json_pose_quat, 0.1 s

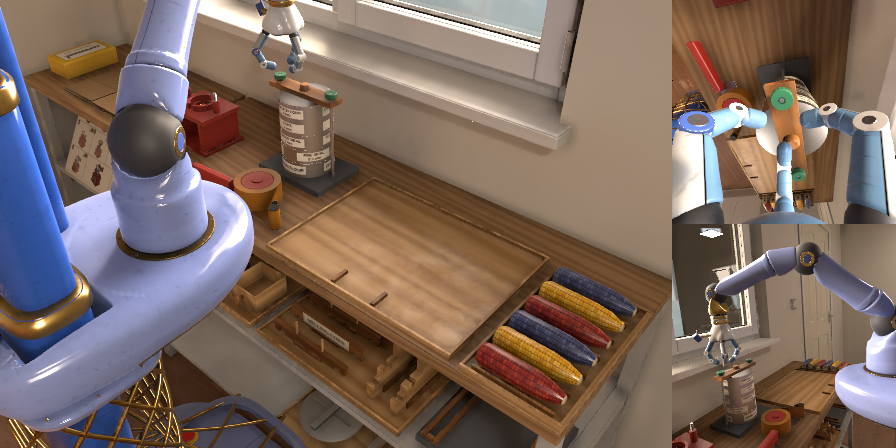R 579 248 993, 0 0 -100, 76 -65 0, 40, tips 0 -29 132, 24 13 132, -24 14 132. Base. Camera -382 -800 1591, 59 55 -59, 68 -74 -2
{"arm": {"position": [0.579, 0.248, 0.993], "rotation": [0.001, 0.908, 0.420, 0.000], "gripper": 0.040, "thumb": [0.000, -0.029, 0.132], "index": [0.024, 0.013, 0.132], "middle": [-0.024, 0.014, 0.132]}, "base": [0.000, 0.000, 0.000]}

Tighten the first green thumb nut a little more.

{"arm": {"position": [0.578, 0.225, 0.994], "rotation": [0.000, 0.784, 0.620, -0.002], "gripper": 0.044, "thumb": [0.000, -0.030, 0.132], "index": [0.026, 0.015, 0.133], "middle": [-0.025, 0.015, 0.132]}}
